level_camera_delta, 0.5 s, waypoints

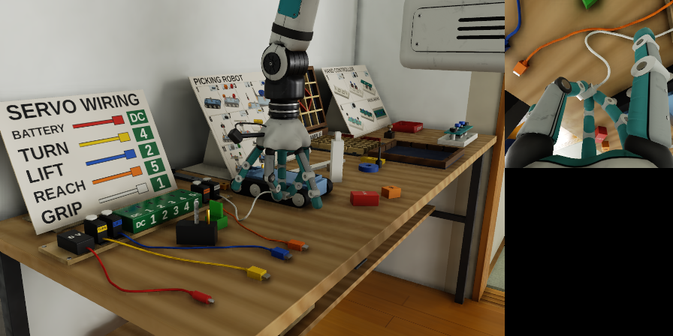R 62 280 874, 1 100 0, 60 0 80, 14, tips 0 -16 147, 96 -31 143, 8 12 146, -9 13 147, -96 -31 143. Base. Camera 342, 0 26 97, 100 0 0

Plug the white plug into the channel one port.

R408489580501503500486t500507497i497500501m500495498r500494498l503500501 B500500500
